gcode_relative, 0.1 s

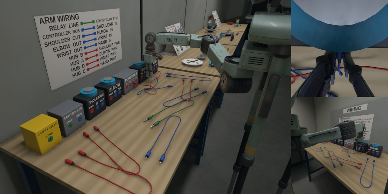R 768 -204 57, -1 0 -100, 1 -100 0, 12. Base. Camera 203 954 547, 41 -79 -46, -89 -46 0

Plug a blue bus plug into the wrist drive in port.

G91 G1 X3.8 Y0.0 Z0.0 A0.0 B0.0 C0.0 S0.0
